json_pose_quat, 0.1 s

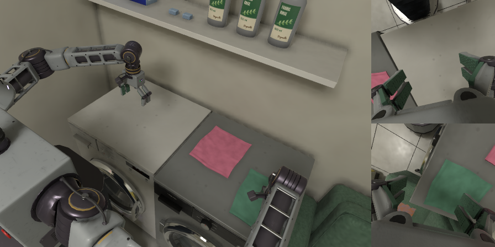R 440 -637 995, 6 5 -100, 98 20 6, 112. L 582 62 1073, 0 0 -100, 0 100 0, 112. Camera -50 -569 1788, 62 35 -70, 55 -83 7
{"right": {"position": [0.440, -0.637, 0.995], "rotation": [0.005, 0.633, 0.773, 0.038], "gripper": 0.112}, "left": {"position": [0.582, 0.062, 1.073], "rotation": [0.001, 0.000, -1.000, -0.001], "gripper": 0.112}}

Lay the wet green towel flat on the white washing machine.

{"right": {"position": [0.444, -0.639, 0.985], "rotation": [0.003, 0.646, 0.762, 0.032]}, "left": {"position": [0.582, 0.062, 1.074]}}
